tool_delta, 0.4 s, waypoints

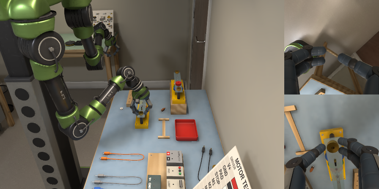R -44 749 1077, -3 100 2, -99 -3 12, 25, tips 0 -21 146, 12 21 147, -12 21 147. L -267 710 1789, 0 100 0, 89 0 46, 22, tips 0 20 130, 12 -19 130, -12 -19 131. Base. Camera 851, -3 51 86, 100 5 0

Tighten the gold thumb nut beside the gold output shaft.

R500500501500500487500t500499500i500500500m500500499 L500500500500500500501t500500500i500500500m500500500 B500500500
